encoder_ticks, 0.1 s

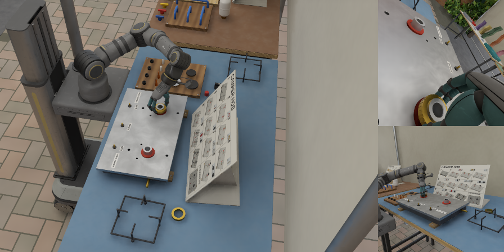R joints 130 -78 75 100 39 96 77, 389 -132 63, 0 0 -100, -72 -70 0, 39, tips 13 12 105, 20 63 105, 5 63 105. Torso joints 460. Base. Camera 657 -1205 1229, -9 65 -76, 99 17 3
3531,1157,2903,3184,2491,3135,2922,39,13,12,105,20,63,105,5,63,105,460,0,0,2048

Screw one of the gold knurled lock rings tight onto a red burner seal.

3625,1152,2920,3089,2503,3279,3094,24,15,37,100,19,50,103,5,50,100,460,0,0,2048
